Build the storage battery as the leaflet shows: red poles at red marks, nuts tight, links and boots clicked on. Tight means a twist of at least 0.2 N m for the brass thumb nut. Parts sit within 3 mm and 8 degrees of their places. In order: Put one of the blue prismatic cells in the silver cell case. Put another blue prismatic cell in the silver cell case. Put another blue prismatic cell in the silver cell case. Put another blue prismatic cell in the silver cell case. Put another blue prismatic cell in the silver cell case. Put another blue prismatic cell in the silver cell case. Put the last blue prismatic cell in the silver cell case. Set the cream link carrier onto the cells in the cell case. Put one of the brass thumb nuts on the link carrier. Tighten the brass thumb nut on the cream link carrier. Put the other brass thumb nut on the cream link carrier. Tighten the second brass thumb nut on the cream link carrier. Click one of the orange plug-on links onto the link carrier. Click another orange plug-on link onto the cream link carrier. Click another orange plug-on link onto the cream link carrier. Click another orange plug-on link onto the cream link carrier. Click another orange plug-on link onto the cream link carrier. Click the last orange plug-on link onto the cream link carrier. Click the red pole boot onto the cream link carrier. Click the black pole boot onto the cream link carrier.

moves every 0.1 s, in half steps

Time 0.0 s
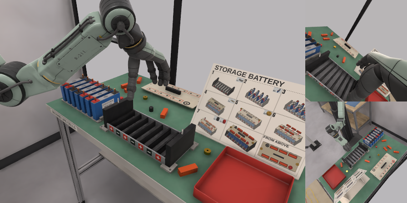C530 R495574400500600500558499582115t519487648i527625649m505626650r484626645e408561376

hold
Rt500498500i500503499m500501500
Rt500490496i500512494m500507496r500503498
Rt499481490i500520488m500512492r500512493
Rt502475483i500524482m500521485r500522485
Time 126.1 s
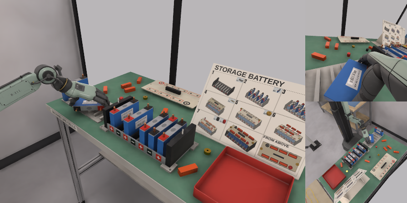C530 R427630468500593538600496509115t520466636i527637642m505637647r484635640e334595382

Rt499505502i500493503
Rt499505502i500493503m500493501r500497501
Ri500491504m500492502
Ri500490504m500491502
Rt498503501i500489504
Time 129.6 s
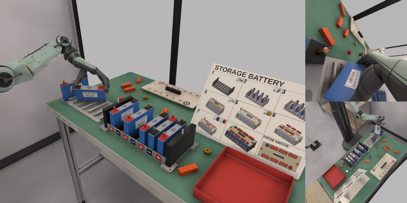C530 R426617481509581442599499514115t521472640i528628646m506634647r484633641e354580429

R506480492496488498500i498492502m501483503
R510482487496480498500i499500500m500482503r501494502
R514486484496474498500
R515492481496470500500t494510503i499501500
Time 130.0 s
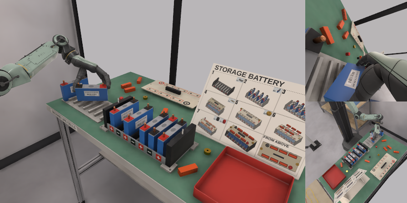C530 R429614478518579441596498528115t522474641i527623648m506636647r484633641e353583424

R516494479496466498500t493508501i499502499m500483502
R517496477496464498500t493506501i499502499m500484502r502493502
R517496477495464498500i499503499
R517496477494464495500t492510503i499498501m500480503r502492503
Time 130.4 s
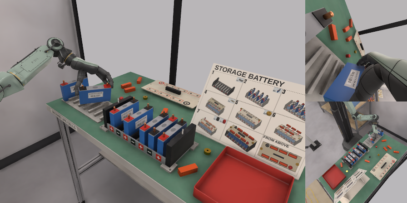C530 R433614474535576446585499553115t522474641i527626647m506635647r484633641e349588413

R516498479493466492500t492512504
R516498479489468491500t492519505i500491504m499474505
R513498482488470488500r502491503
R508498486485474484500m499472504r502490503
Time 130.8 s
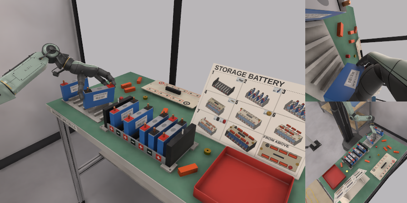C530 R438614470553569451568499573115t522475642i527622650m506636648r484633642e345592402

R502500492484482482500t492516503i500498500m500476503r502489503
R499502497482490481500t492514503i500499500
R498504499484496482500i499500500m500477503
R495502502487498485500t491512502i499500500m499478503r503489503
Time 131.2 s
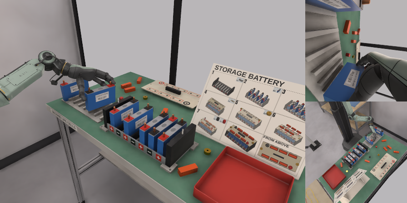C530 R439614468566555449561500579115t524476642i528623649m507636648r483632642e342593398

R496500500493500492500r503490503
Rt490511502
Rt490512502
Rt489513503r503489503
R497496501
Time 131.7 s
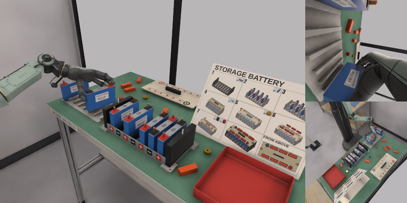C530 R439614468568551447561501579115t524476641i528623649m506636648r483632643e341593398

R495498502499494497500
R491500500501488494500
R487504499501484494500
R487508499500484496500t490511502m499479503r503490503
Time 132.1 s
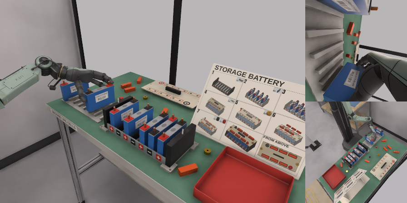C530 R437615469573549453555499584115t523475642i528624649m506636648r483632643e339594394

R493514501
R497518501499498497500
R499516502
R498514499t489511502
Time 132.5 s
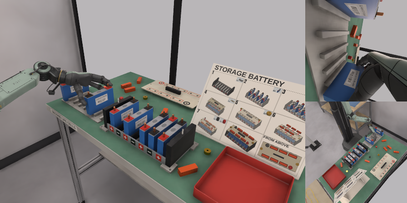C530 R437619469576547456551498586115t523475642i528624649m506636648r483632643e338594392

R498512499r504489503
R498508499
hold
hold
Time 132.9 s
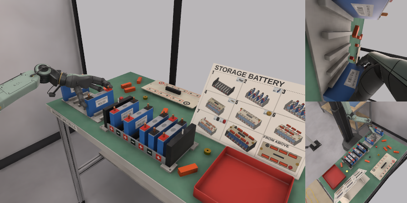C530 R437622469576547456551498586115t523475641i528624649m507636649r484632643e338595392

R498500499t492510502m499483503r503491502
Rt497504501i500499500m500494501r501497501
Rt500499500i500501500m500501500r500501500
R500500500
Rt500499499i500501500m500500499r500500499
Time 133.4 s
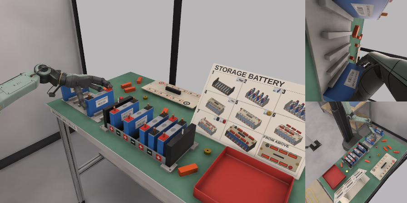C530 R437622469576547456551498586115t523473641i528625649m506638648r483634643e338594392

Rt498500499i500501500m500500499r501501499
Rt499498498i500503499m500502498r501503498
Rt499495496i500507497m500505495r501505496
Rt499491493i499511493m499505492r500508494
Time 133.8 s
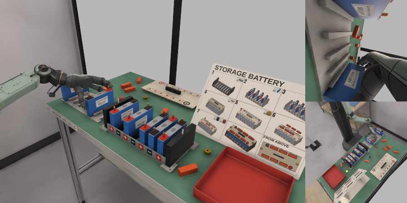C530 R437622469576547456551498586115t522470638i528630647m506642644r484637639e338595392

Rt497491492i499510492m499505492r500508493
Rt498494493i500515489m499505493r500508493
Rt499499498i500510493m500503497r500505496
R500498500501500503500i500506496m500501499
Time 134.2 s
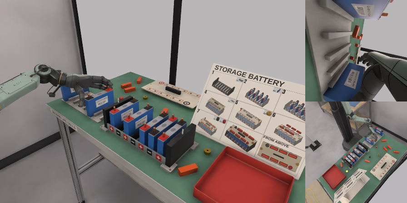C530 R437622469576547456551498586115t520462630i528644636m505647636r484646632e338595392

R501486498505504509500t500502502
R503474497510506516500t500502503
R508466497516510523500t499502503
R511462494519512526500t499502503
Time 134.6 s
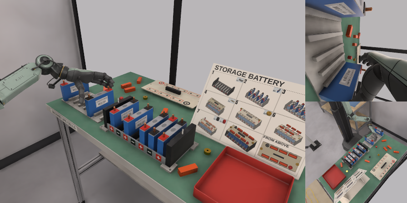C530 R437616469566561457556497583115t520465634i527645635m506647636r484647632e340594394

R513464491521512527500m500499500
R515468487521512527500t500501501
R515474487518512524500
R513480491515510520500
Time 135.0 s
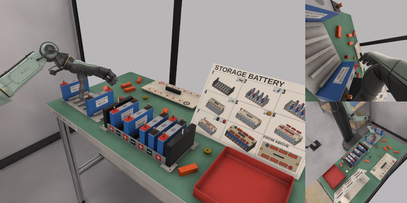C530 R440611466549579462564497577115t519466636i527646635m506646636r484647632e345593397

R507488494510506511500
hold
hold
R499500502504498506500
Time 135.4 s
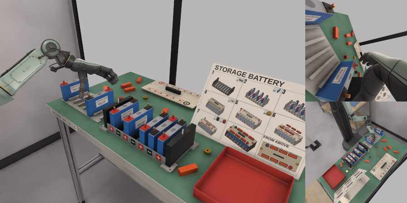C530 R440610466545582465565497576115t519466636i527646635m506646636r484647632e346593398

R499500502509496515500
R500498500519494526500
R500498500527490537500
R500498500529488542500
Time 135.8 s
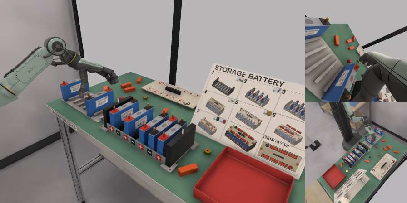C530 R439611467527594481560499580115t519466636i527646635m506646636r484647632e350592398

R499498502527490541500
R499498502521494532500
R500500500512496521500
R500500500
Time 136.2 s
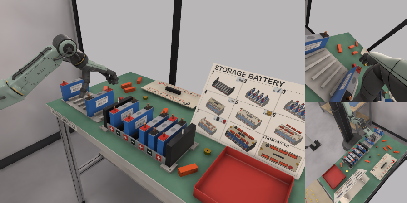C530 R438611468509599494557500582115t519466636i527646635m506646636r484647632e357591398

hold
hold
hold
R500516500502500501500
R500530500
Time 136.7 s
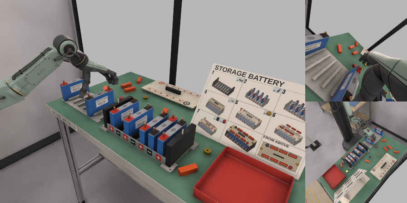C530 R438611468508600495557500582115t519466636i527646635m506646636r484647632e356591397

R501536498
R501532498
R500518500
R498506499
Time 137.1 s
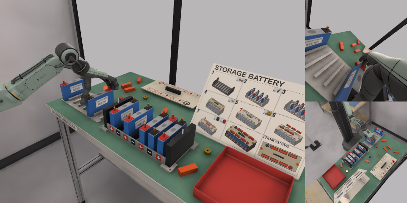C530 R438618468507600496557500582115t519466636i527646635m506646636r484647632e355591396

hold
R500500500
Rt500501500i500498502m500498502r500498502
Rt500505502i500494504m500495504r500494504
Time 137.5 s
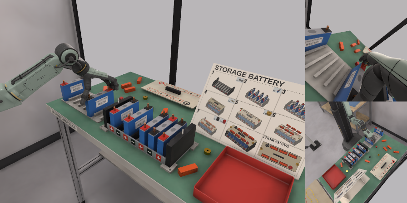C530 R438618468507600496557499582115t519467636i527644637m506645637r484646633e354591396

Rt500509504i500491506m500492506r500491507
Rt500509505i500490507m500490507r500490507
Rt500500501i500500499m500500499r500496503
Rt500499500i500501498m500500498
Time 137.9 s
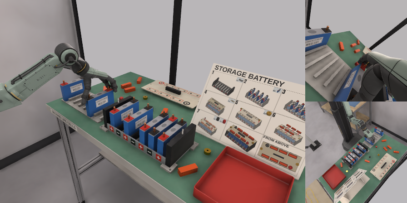C530 R438618468508600496557499582115t519472639i527636642m506640642r484636640e354591396

Rt500504501i500498501m500496501r500499500
Rt500507502i500495503r500496503
Rt500507503i500495503m500495503
Rt500508502i500495502m500493502r500496503
